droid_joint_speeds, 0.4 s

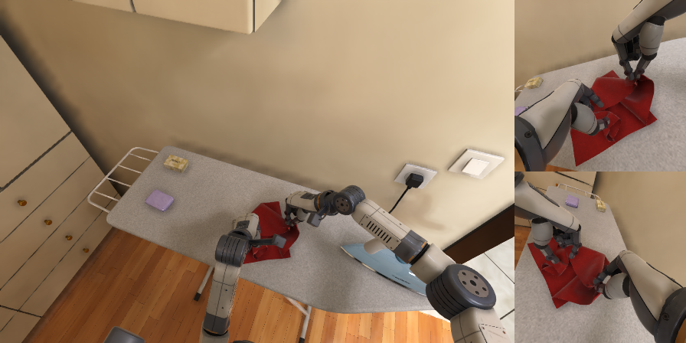R joints 77 -7 -85 54 91 -51 -2, 454 207 948, -23 12 -97, 47 88 0, 0, tips 11 41 124, 19 50 125, 7 45 63, -10 43 56, -22 42 51. L joints -7 17 23 134 25 -90 22, 380 282 930, 12 -22 -97, -92 -38 -3, 12, tips 15 -27 124, 15 -66 126, 7 -43 74, -10 -40 66, -21 -39 60. Torso joints 610. Camera 73 179 1664, 58 21 -79, 35 -94 1

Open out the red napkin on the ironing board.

[0.00, 0.00, 0.00, 0.00, 0.00, 0.00, 0.00, 1.00, 0.000, 0.000, 0.000, 0.000, 0.000, 0.000, 0.000, 0.000, 0.000, 0.000, 0.000, 0.000, 0.000, 0.000, 0.000, -0.02, 0.32, 0.19, -0.01, 0.59, -0.07, -0.52, 0.87, 0.000, 0.000, 0.000, 0.000, 0.000, 0.000, 0.000, 0.000, 0.000, 0.000, 0.000, 0.000, 0.000, 0.000, 0.000, 0.000]
